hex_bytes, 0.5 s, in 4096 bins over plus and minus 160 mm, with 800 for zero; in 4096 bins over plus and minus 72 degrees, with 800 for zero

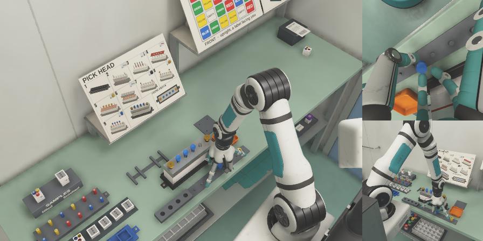R 161 1373 870, 1 100 0, -67 1 74, 33, tips 0 -24 146, 111 -36 131, 14 20 146, -14 19 146, -110 -36 131. Camera 1409, 0 78 63, 100 0 0

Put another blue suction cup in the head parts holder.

8F396335D800800800CAA8008008008157F77EC8008008008008008007F07F37F4
